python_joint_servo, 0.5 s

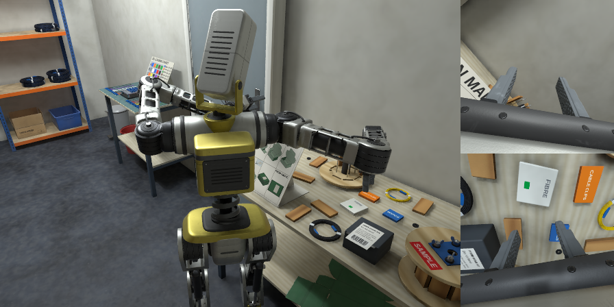R joints 90 146 -101 119 79 -82 110, 43 -564 933, -6 -7 -100, 69 -72 1, 56. L joints 107 7 -110 114 -14 -46 -10, 405 -205 1170, 50 -87 0, -58 -33 74, 62. Torso joints 442. Base. Camera -932 86 1620, 88 -11 -46, -13 -99 -2
right.servo_j([1.576, 2.556, -1.766, 2.079, 1.380, -1.431, 1.919])
right.gripper.move(0.056)
left.servo_j([1.870, 0.127, -1.913, 1.986, -0.239, -0.808, -0.180])
left.gripper.move(0.062)
torso.move(0.442)
base.move(0.000, 0.000, 0.000)

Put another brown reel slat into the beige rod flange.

right.servo_j([1.054, 2.559, -1.913, 2.080, 1.615, -0.847, 1.994])
left.servo_j([1.877, 0.128, -1.910, 1.987, -0.230, -0.806, -0.181])
torso.move(0.439)
